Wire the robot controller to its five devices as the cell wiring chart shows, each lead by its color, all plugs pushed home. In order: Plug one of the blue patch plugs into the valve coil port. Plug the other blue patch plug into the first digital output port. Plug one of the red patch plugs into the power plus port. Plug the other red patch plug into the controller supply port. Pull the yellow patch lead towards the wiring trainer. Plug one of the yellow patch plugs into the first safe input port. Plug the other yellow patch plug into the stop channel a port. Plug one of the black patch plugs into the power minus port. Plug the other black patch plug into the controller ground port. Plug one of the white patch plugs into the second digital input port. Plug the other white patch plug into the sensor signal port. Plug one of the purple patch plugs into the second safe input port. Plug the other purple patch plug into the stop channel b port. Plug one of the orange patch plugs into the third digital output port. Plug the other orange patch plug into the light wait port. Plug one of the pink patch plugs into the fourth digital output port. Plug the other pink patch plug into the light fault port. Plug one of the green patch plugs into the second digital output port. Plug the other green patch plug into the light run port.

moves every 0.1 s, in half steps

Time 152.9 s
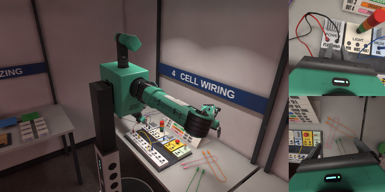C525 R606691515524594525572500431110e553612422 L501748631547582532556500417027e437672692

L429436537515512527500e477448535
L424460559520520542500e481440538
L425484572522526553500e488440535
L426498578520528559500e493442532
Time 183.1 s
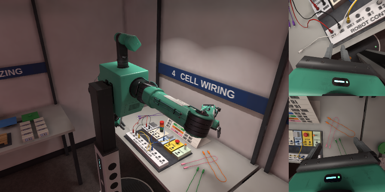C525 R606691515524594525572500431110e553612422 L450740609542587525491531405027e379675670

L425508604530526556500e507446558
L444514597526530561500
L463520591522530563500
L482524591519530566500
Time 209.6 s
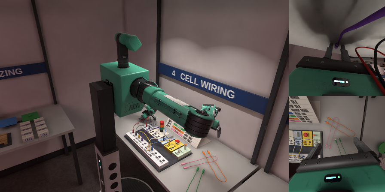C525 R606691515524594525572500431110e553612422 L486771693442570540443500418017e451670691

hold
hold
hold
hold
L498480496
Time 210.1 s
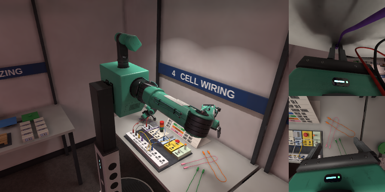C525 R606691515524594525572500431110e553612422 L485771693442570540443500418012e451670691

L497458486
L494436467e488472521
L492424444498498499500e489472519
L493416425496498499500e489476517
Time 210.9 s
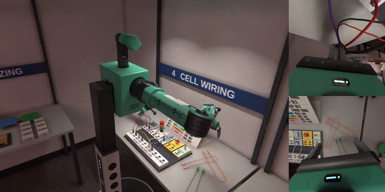C525 R606691515524594525572500431110e553612422 L484743668444575536444498417012e450658699

L502428390481494492500e555450511
L501432387481492492500e547470502
L503436389482492490500e536492493
L506440384481492489500
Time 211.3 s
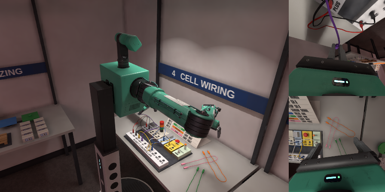C525 R606691515524594525572500431110e553612422 L485728645448582523447491415012e459651700

L509446383481490489500
L513450381480488487500
L521454384481488485500
L528458384483484482500
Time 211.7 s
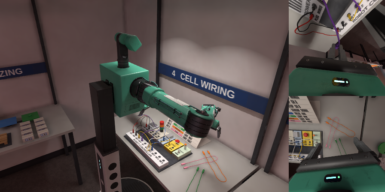C525 R606691515524594525572500431110e553612422 L488715616457590506453483413012e468656694

L536464386486480478500
L547470384489476471500
L556480388494474467500e569526440
L568492392499468458500
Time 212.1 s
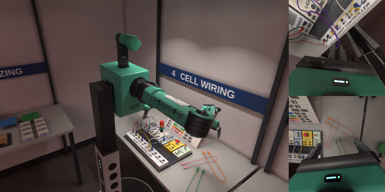C525 R606691515524594525572500431110e553612422 L496709594472596494463484408012e482663683

L578504398506462451500
L585514413510458446500
L588522434512458446500
L590530449512458443500
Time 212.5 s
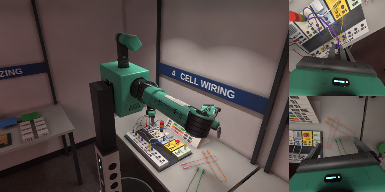C525 R606691515524594525572500431110e553612422 L516711572514599498491500400012e495670664

L593540462511460440500
L597552474511462440500e522526435
L596564483510464442500e515526438
L593574491506470444500e494540445
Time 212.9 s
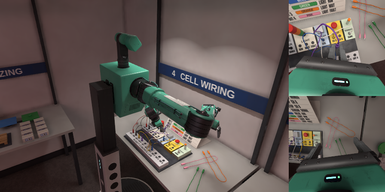C525 R606691515524594525572500431110e553612422 L537723565552584515522504403012e500676649

L586582498505478453500
L566586506502488472500
L547584510e490518479
L524576507e492514483
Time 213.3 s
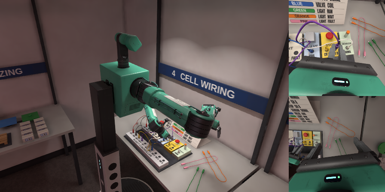C525 R606691515524594525572500431110e553612422 L553741565567571523533499406012e497683641

L507566504e491516484
L498552503e490514486
L497534501
L497518501
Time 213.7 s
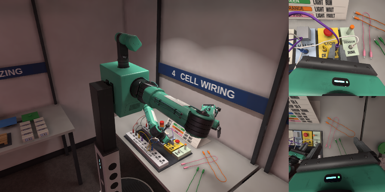C525 R606691515524594525572500431110e553612422 L554752565567571523533499406012e495686638

L497508501
hold
hold
hold
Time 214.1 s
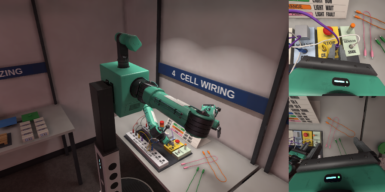C525 R606691515524594525572500431110e553612422 L554753565567571523533499405012e494686638

L498502503
L499506504
L499510502
L497512501
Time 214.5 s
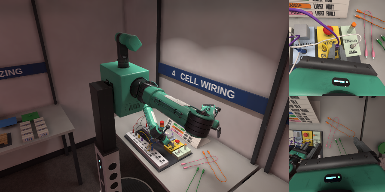C525 R606691515524594525572500431110e553612422 L554755565567571523533500406012e494687638

L497510501
L499508502
hold
hold
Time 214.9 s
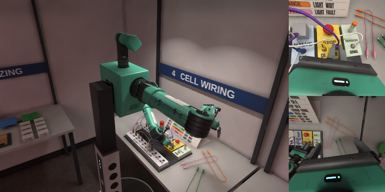C525 R606691515524594525572500431110e553612422 L555757565567571523533500405012e493687637

hold
L497504501
L498510499
L498512499
L498514499500500500500
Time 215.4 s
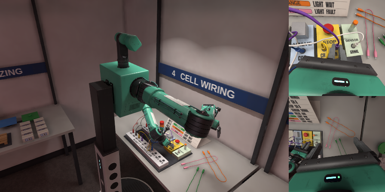C525 R606691515524594525572500431110e553612422 L554758565567570523533500406012e493688636

L498518499e503502492
L498520499
hold
L497514501498502503514
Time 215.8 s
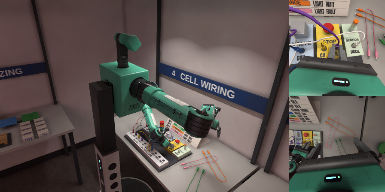C525 R606691515524594525572500431110e553612422 L555759565568569524533500406012e493688635

L498510499498502503508
L498504499
L498492499499500502500
hold
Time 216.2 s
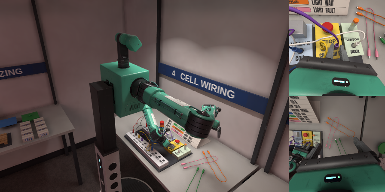C525 R606691515524594525572500431110e553612422 L555760565567570523533500406020e493688636

hold
hold
hold
hold
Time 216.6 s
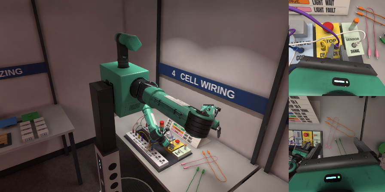C525 R606691515524594525572500431110e553612422 L555760565567570523533500406020e493688636

R500512507499504502460 L486482495
R503524514499512504460 L471462493500500500507
R505534518499526509460 L452442489e502494516
R505542521497538512460 L438426495e502490523
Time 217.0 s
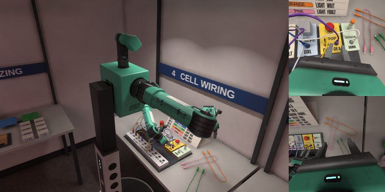C525 R607698518523595521562503421059e558614425 L547750563567571523532500405027e493688638

R508552524497550515460 L439418526498498503500e494484552
R508560527499558516479 L442420565496498507500e486474582
R509562530499562516500 L446430594493496510500e474466603
R506562533502566516500 L448436610494496513500e461458616
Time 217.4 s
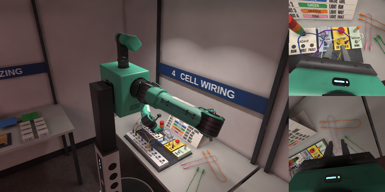C525 R610711524518598511521508403028e570621435 L535734578562575521534498406027e490682655

R506560531505566513500 L448444617493496514500e447450618
R508558527510566514500 L446450620492494516500e436442621
R509556526513564516500 L446458620490494518500e425436616
R509554526516562516500e523524535 L444464622490494518500e410426613
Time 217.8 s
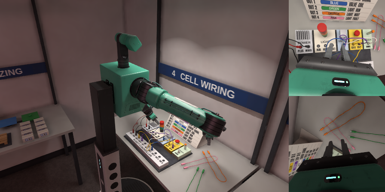C525 R612725530511599512471515405028e577628444 L524724603551584517537496407027e476671680

R509552526520562516500 L444472626490494518500e395418605
R508550524524560518500 L441480627490494518500e385412596
R506550523524556521500 L442488622490492518500e380412578
R510550524525556524500 L442494622492492519500e374410565
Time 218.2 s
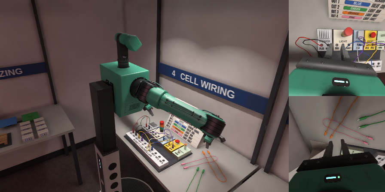C525 R615736536504597525431521431028e580633449 L512720631539591513543495410027e451652701

R510548524528556526500 L443500623491494520500e375414546
R509548523530552527500 L444504622491494520500e381420530
R507548522529550529500 L446506623490492518500e388426516
R506548523528546531500 L446510623492492519500e402438506
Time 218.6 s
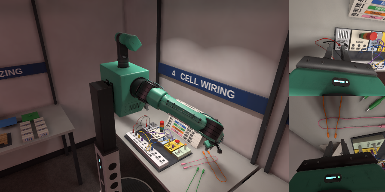C525 R617747541498589545406513468028e580640452 L501721658525597508548495412027e425634709

R503546524524540528500 L446514620491494520500e419450498
R503546524521532526500 L447520621491494520500e436460495
R499544526513520516500 L447524621492494519500e450472493
R497544527506508506500 L449524618494494520500e467480495
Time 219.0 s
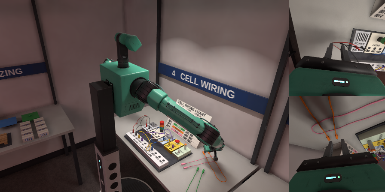C525 R618758546494582557401501488028e579651457 L490726684510599503552497415027e409625708

R497534522502502501500 L453520608495494518500
R498524513 L462512592494494516500
R498510506 L469502568498496511500
R497502501 L480492544
